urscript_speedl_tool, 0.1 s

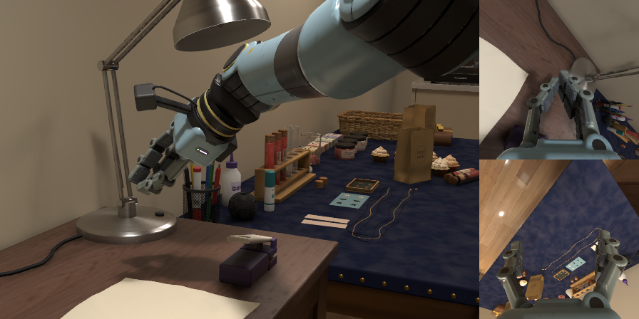R 534 95 1216, 0 100 0, -93 0 -37, 104. L -124 214 831, -64 67 37, -11 -56 82, 0. Camera 345, 0 21 98, 100 -2 0

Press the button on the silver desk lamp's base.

speedl(in_tool([0.000, 0.000, 0.000, 0.00, 0.00, 0.00]), a=5) # right
rq_move(0) # right
speedl(in_tool([-0.078, 0.069, 0.056, -0.19, 0.19, 0.67]), a=5) # left
rq_move(254) # left
